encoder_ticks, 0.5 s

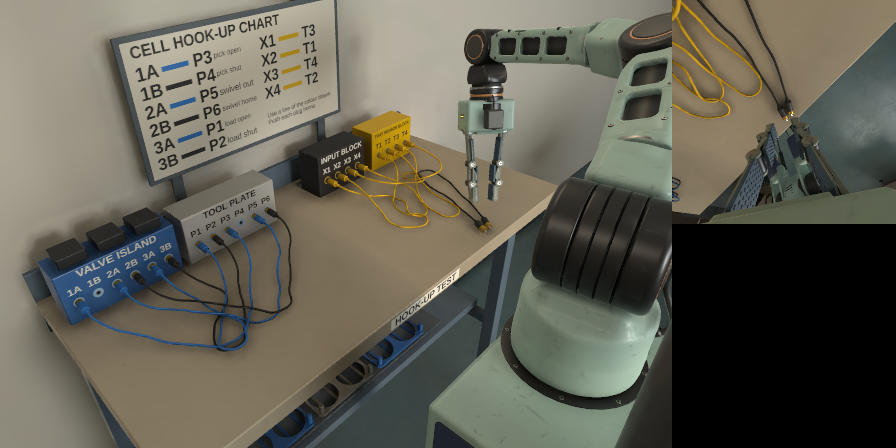R joints 81 75 71 71 -60 94 -157, 379 -393 84, -24 22 -95, -61 -79 -3, 28. Torso joints 413. Base. Camera -83 446 620, 61 -56 -55, -69 -72 -4
2965,2900,2857,2860,1364,3122,260,28,413,0,0,2048

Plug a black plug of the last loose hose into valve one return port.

2961,2919,2836,2836,1347,3111,228,28,413,0,0,2048
